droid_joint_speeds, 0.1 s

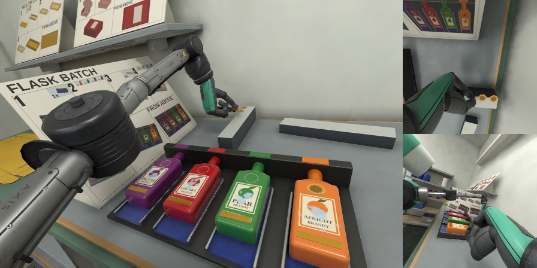R joints 77 82 -40 114 -19 62 137, 444 -163 130, -18 70 -69, 33 71 62, 0, tips 21 44 80, 17 47 124, 6 44 75, -10 40 67, -22 39 60. L joints 126 20 -96 21 -68 88 -46, 788 244 80, 57 -64 -51, 34 -38 86, 0, tips 15 -40 124, 17 -50 125, 6 -44 68, -10 -41 61, -21 -40 55. Torso joints 92. Base. Head 29 7. Camera 244 44 274, 78 47 -42, 45 -88 -17

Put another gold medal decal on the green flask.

[0.01, 0.00, 0.00, 0.02, -0.01, -0.02, 0.02, 1.00, 0.000, 0.000, 0.000, 0.000, 0.000, 0.000, 0.000, 0.000, 0.000, 0.000, 0.000, 0.000, 0.000, 0.000, 0.000, 0.13, 0.62, -0.01, 1.10, -0.02, -0.12, 0.46, 1.00, 0.000, 0.000, 0.000, 0.000, 0.000, 0.000, 0.000, 0.000, 0.000, 0.000, 0.000, 0.000, 0.000, 0.000, 0.000, 0.000, 0.000, 0.000, 0.00, 0.00, 0.00]
